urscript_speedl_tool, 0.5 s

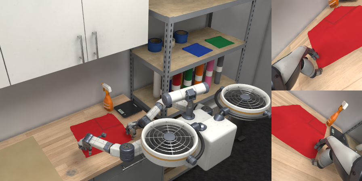R -39 1379 1527, -13 99 -2, -57 -6 82, 37, tips 15 21 124, 24 72 125, 6 73 125, -10 40 66, -22 40 59. L -311 1377 1373, 1 100 1, 48 0 -88, 37, tips 15 -21 124, 24 -73 125, 6 -73 125, -10 -40 66, -22 -39 60. Camera 2326, 0 55 83, 100 0 0

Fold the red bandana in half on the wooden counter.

speedl(in_tool([-0.004, 0.001, 0.029, 0.00, 0.00, 0.01]), a=5) # right
rq_move(157) # right
set_thumb([0.000, 0.000, 0.000]) # right
set_index([0.000, 0.000, 0.000]) # right
set_middle([0.000, 0.000, 0.000]) # right
set_ring([0.000, 0.000, 0.000]) # right
set_little([0.000, 0.000, 0.000]) # right
speedl(in_tool([0.000, -0.001, 0.030, 0.00, 0.00, 0.00]), a=5) # left
rq_move(157) # left
set_thumb([0.000, 0.000, 0.000]) # left
set_index([0.000, 0.000, 0.000]) # left
set_middle([0.000, 0.000, 0.000]) # left
set_ring([0.000, 0.000, 0.000]) # left
set_little([0.000, 0.000, 0.000]) # left
